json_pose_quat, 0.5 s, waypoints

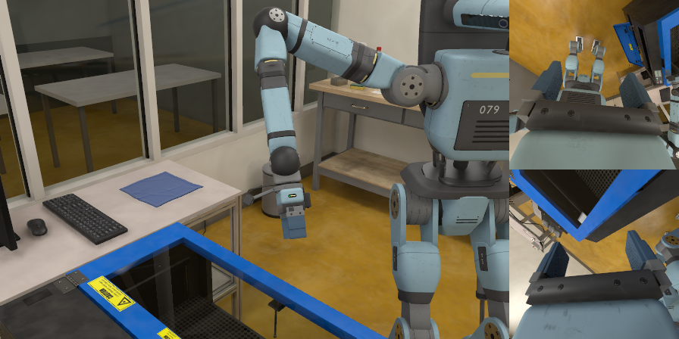R 398 -635 1094, 53 11 -84, -85 -3 -53, 94. L 572 -10 1514, 0 0 -100, 0 -100 0, 94. Camera 1317 -770 1664, -92 4 -40, 4 100 1
{"right": {"position": [0.398, -0.635, 1.094], "rotation": [0.229, -0.698, 0.659, -0.161], "gripper": 0.094}, "left": {"position": [0.572, -0.010, 1.514], "rotation": [0.000, 1.000, 0.000, 0.000], "gripper": 0.094}}

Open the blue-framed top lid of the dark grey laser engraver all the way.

{"right": {"position": [0.348, -0.663, 1.032], "rotation": [0.260, -0.498, 0.771, -0.302]}, "left": {"position": [0.572, -0.010, 1.513]}}
